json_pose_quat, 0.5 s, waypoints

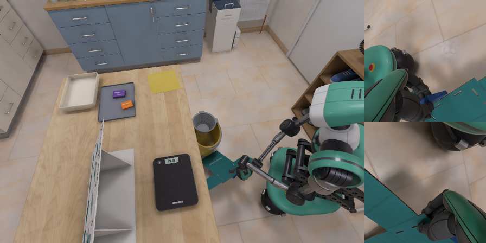R 435 97 207, 68 -14 -72, -62 41 -67, 1, tips 15 35 125, 21 52 125, 4 52 126, -13 56 121, -28 60 110. L 459 191 328, 27 -28 -92, 80 -47 38, 10, tips 15 -33 125, 21 -58 126, 4 -57 126, -12 -50 122, -27 -52 109. Base. Camera 634 725 1657, 26 -49 -83, -90 -44 -2
{"right": {"position": [0.435, 0.097, 0.207], "rotation": [0.276, -0.482, 0.791, -0.255], "gripper": 0.001, "thumb": [0.015, 0.035, 0.125], "index": [0.021, 0.052, 0.125], "middle": [0.004, 0.052, 0.126], "ring": [-0.013, 0.056, 0.121], "little": [-0.028, 0.060, 0.110]}, "left": {"position": [0.459, 0.191, 0.328], "rotation": [0.192, 0.856, 0.477, 0.050], "gripper": 0.010, "thumb": [0.015, -0.033, 0.125], "index": [0.021, -0.058, 0.126], "middle": [0.004, -0.057, 0.126], "ring": [-0.012, -0.050, 0.122], "little": [-0.027, -0.052, 0.109]}, "base": [0.000, 0.000, 0.000]}

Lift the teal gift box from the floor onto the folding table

{"right": {"position": [0.435, 0.097, 0.206], "gripper": 0.000, "thumb": [0.019, 0.067, 0.109], "index": [0.020, 0.033, 0.117], "middle": [0.005, 0.042, 0.120], "ring": [-0.012, 0.051, 0.120], "little": [-0.027, 0.050, 0.109]}, "left": {"rotation": [0.193, 0.856, 0.477, 0.050], "gripper": 0.000, "thumb": [0.015, -0.040, 0.123], "index": [0.021, -0.052, 0.124], "middle": [0.004, -0.053, 0.125]}}
